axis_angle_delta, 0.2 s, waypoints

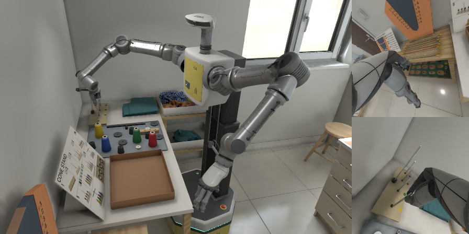R 629 -476 170, -4 -8 -100, -30 -95 8, 0, tips 17 40 134, 18 58 136, 7 48 68, -11 47 60. L 378 618 213, 0 0 -100, -92 -40 0, 104, tips 9 10 133, 25 -112 135, 6 -113 135, -11 -113 131. Base. Camera 784 1188 948, -37 -79 -49, -91 42 2

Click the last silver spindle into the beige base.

right position: 0.5 -0.2 -0.5; rotation: -0.41 -0.81 0.41 0.8; thumb: 0.0 1.0 -0.3; index: 0.1 -0.9 -0.3; middle: 0.0 0.0 0.0; ring: 0.0 0.0 0.0
left position: 0.0 0.0 0.0
base: 0.0 0.0 0.0
